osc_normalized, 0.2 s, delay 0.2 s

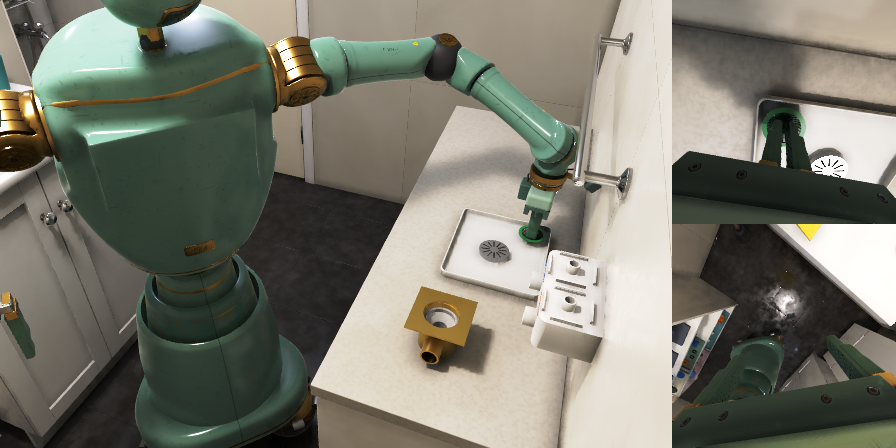R 445 -330 230, 0 0 -100, 0 -100 0, 110. L 376 648 26, 0 0 -100, 59 -80 0, 8. Camera 1015 -121 781, -70 34 -63, 44 90 -1

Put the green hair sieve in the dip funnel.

[0.000, 0.000, 0.000, 0.000, 0.000, 0.000, -1.00, 0.002, -0.004, 0.061, 0.019, -0.020, 0.000, 0.99]
